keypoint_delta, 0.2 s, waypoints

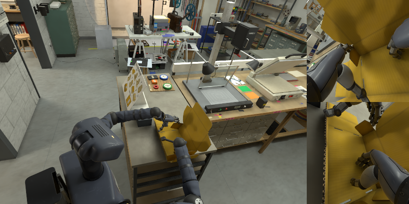R 232 982 704, 0 100 0, 34 0 94, 44, tips 14 17 124, 21 76 125, 4 76 125, -12 76 122, -28 79 110. L 184 927 844, 8 100 3, -88 8 -47, 96, tips 14 37 105, 21 -130 107, 4 -131 108, -12 -131 105, -30 -123 86. Base. Camera 1860, 5 63 77, 100 -8 0

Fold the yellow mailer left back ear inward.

R501505499498501496501501504t502498500i500501500m500500500r500500500l500499500 L501504495503501495497501507t505498501i500500500m500500500r500500500l500498497 B500500500
